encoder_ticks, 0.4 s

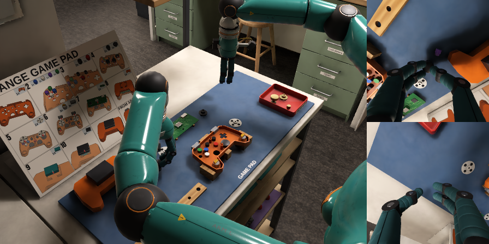R joints 126 64 -93 66 -72 90 79, 629 -285 102, 0 0 -100, -61 79 0, 19, tips 0 -19 146, 12 18 147, -12 17 147. L joints 111 45 -66 76 -90 97 99, 588 91 50, 0 0 -100, 74 68 0, 7, tips 0 12 145, 12 -11 147, -12 -11 147. Torso joints 381. Base. Camera 147 525 720, 47 -58 -66, -78 -63 0
3483,2777,989,2795,1234,3074,2952,19,0,-19,146,12,18,147,-12,17,147,3316,2559,1294,2917,1025,3157,3172,7,0,12,145,12,-11,147,-12,-11,147,381,0,0,2048

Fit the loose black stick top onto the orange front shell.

3483,2777,989,2795,1234,3074,2952,20,0,-19,146,12,18,147,-12,17,147,3360,2558,1310,2897,1050,3201,3169,0,0,10,144,12,-9,146,-12,-7,146,381,0,0,2048
